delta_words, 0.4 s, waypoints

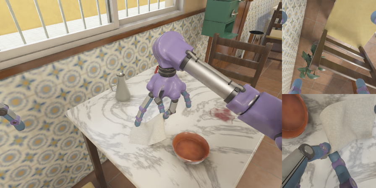R 78 469 523, 0 100 1, -42 -1 91, 0, tips 0 -9 180, 116 0 177, 0 10 181, -116 0 177. L -440 328 301, -8 100 0, 94 7 35, 195, tips 0 110 179, 110 0 179, 0 -110 179, -110 0 179. Camera 1326, -2 58 81, 100 3 0

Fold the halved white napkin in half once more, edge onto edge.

R right 8 down 43 away 53 tipnear 1 cw 1t500528481i501500499m500461470r501500500 L down 1 tipright 1
